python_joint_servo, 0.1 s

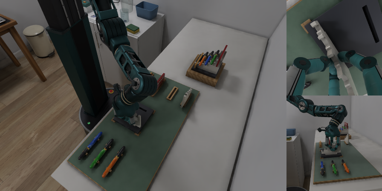R joints 41 52 36 -33 -109 -68, 430 -370 904, 0 7 -100, 94 35 3, 2, tips 0 -6 149, 13 8 153, -6 3 151. Torso joints 728. Base. Camera 630 -698 1526, -24 59 -77, 92 38 0
arm.servo_j([0.717, 0.909, 0.630, -0.582, -1.894, -1.186])
arm.gripper.move(0.002)
arm.move_thumb(0.000, -0.006, 0.149)
arm.move_index(0.013, 0.008, 0.153)
arm.move_middle(-0.006, 0.003, 0.151)
torso.move(0.728)
base.move(0.000, 0.000, 0.000)

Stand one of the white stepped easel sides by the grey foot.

arm.servo_j([0.717, 0.911, 0.623, -0.581, -1.890, -1.185])
arm.gripper.move(0.014)
arm.move_thumb(0.000, 0.008, 0.141)
arm.move_index(-0.015, -0.009, 0.133)
arm.move_middle(0.019, -0.011, 0.132)
